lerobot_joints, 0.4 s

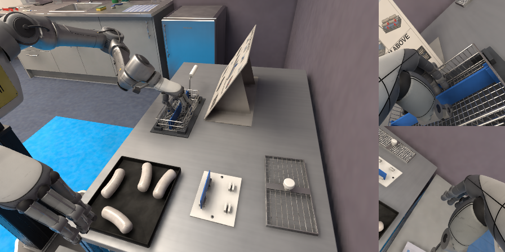R joints 60 64 -35 115 -118 92 -126, 585 -220 258, 0 0 -100, 100 0 0, 104, tips 9 -10 133, 25 112 135, 7 113 135, -11 113 131. L joints 18 68 -43 126 17 -70 69, 567 376 41, 9 12 -99, -99 -11 -11, 26, tips 15 -29 134, 25 -72 135, 6 -71 135, -11 -44 71. Torso joints 749. Base. Camera 873 -338 583, -27 73 -63, 95 29 -7
{"right_j1.pos": 60.3, "right_j2.pos": 64.3, "right_j3.pos": -34.7, "right_j4.pos": 115.0, "right_j5.pos": -118.1, "right_j6.pos": 91.9, "right_j7.pos": -126.0, "right_grip.pos": 100, "right_thumb_x.pos": 8.8, "right_thumb_y.pos": -10.0, "right_thumb_z.pos": 133.1, "right_index_x.pos": 24.9, "right_index_y.pos": 112.2, "right_index_z.pos": 134.9, "right_middle_x.pos": 6.5, "right_middle_y.pos": 112.7, "right_middle_z.pos": 135.4, "right_ring_x.pos": -11.4, "right_ring_y.pos": 113.1, "right_ring_z.pos": 131.4, "left_j1.pos": 18.2, "left_j2.pos": 68.1, "left_j3.pos": -42.9, "left_j4.pos": 125.8, "left_j5.pos": 16.6, "left_j6.pos": -69.7, "left_j7.pos": 69.2, "left_grip.pos": 25, "left_thumb_x.pos": 15.1, "left_thumb_y.pos": -29.4, "left_thumb_z.pos": 134.2, "left_index_x.pos": 25.5, "left_index_y.pos": -71.9, "left_index_z.pos": 135.3, "left_middle_x.pos": 6.5, "left_middle_y.pos": -71.2, "left_middle_z.pos": 135.0, "left_ring_x.pos": -10.6, "left_ring_y.pos": -43.7, "left_ring_z.pos": 70.9, "t1.pos": 748.7, "forward.pos": 0.0, "left.pos": 0.0, "turn_left.pos": 0.0}

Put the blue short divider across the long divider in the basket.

{"right_j1.pos": 60.2, "right_j2.pos": 64.3, "right_j3.pos": -34.7, "right_j4.pos": 115.0, "right_j5.pos": -118.1, "right_j6.pos": 91.8, "right_j7.pos": -125.9, "right_grip.pos": 100, "right_thumb_x.pos": 8.8, "right_thumb_y.pos": -9.9, "right_thumb_z.pos": 133.1, "right_index_x.pos": 24.9, "right_index_y.pos": 112.2, "right_index_z.pos": 134.9, "right_middle_x.pos": 6.5, "right_middle_y.pos": 112.7, "right_middle_z.pos": 135.4, "right_ring_x.pos": -11.4, "right_ring_y.pos": 113.0, "right_ring_z.pos": 131.4, "left_j1.pos": 20.8, "left_j2.pos": 70.9, "left_j3.pos": -42.0, "left_j4.pos": 128.9, "left_j5.pos": 20.8, "left_j6.pos": -72.2, "left_j7.pos": 69.5, "left_grip.pos": 25, "left_thumb_x.pos": 14.9, "left_thumb_y.pos": -29.6, "left_thumb_z.pos": 134.1, "left_index_x.pos": 25.5, "left_index_y.pos": -71.8, "left_index_z.pos": 135.6, "left_middle_x.pos": 6.4, "left_middle_y.pos": -70.9, "left_middle_z.pos": 134.9, "left_ring_x.pos": -10.6, "left_ring_y.pos": -43.7, "left_ring_z.pos": 71.0, "t1.pos": 749.3, "forward.pos": 0.1, "left.pos": 0.1, "turn_left.pos": 0.0}
